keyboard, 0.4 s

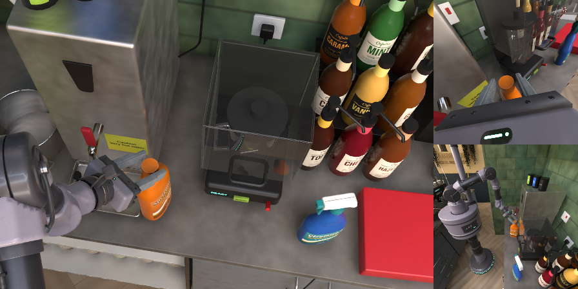R -101 1055 452, 57 57 59, 72 -1 -70, 52. Camera 1303, 4 90 43, 100 -4 0

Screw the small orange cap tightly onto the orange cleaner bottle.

> w1 q31
